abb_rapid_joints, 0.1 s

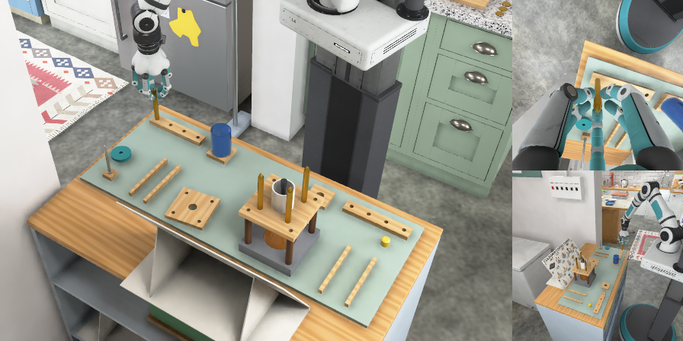R joints 30 43 104 0 34 -98, 512 -262 129, -1 0 -100, 37 93 0, 23, tips 0 -19 147, 19 -6 146, 11 16 147, -12 15 146, -19 -6 147. Torso joints 878. Base. Camera 1360 1018 1333, -50 -50 -71, -72 69 2
MoveAbsJ [30.1,42.8,104.0,-0.2,33.5,-98.0], vmax, fine, tool0;
g_MoveTo 22.8;
Set_thumb [0.0,-19.1,146.9];
Set_index [18.8,-5.5,146.4];
Set_middle [11.2,16.1,146.7];
Set_ring [-11.8,15.5,146.4];
Set_little [-18.9,-6.1,146.8];
Set_torso [878.1];
Set_base [0.0,0.0,0.0];

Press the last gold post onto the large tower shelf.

MoveAbsJ [30.1,44.7,103.3,-0.2,32.2,-97.9], vmax, fine, tool0;
g_MoveTo 22.6;
Set_thumb [0.0,-19.0,146.8];
Set_index [18.9,-5.5,146.4];
Set_middle [11.1,16.1,146.7];
Set_ring [-11.8,15.3,146.4];
Set_little [-19.5,-6.4,146.5];
Set_base [0.1,0.0,0.0];
